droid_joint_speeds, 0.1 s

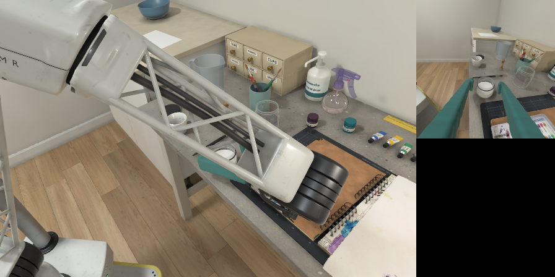R joints -6 22 111 49 82 43, 599 367 60, -41 71 -57, 87 50 0, 104. Torso joints 105. Camera 696 -217 643, -18 73 -66, 98 15 -10

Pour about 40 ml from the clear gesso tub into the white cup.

[-0.05, 0.02, 0.06, 0.04, -0.08, -0.04, 0.46, 0.000]
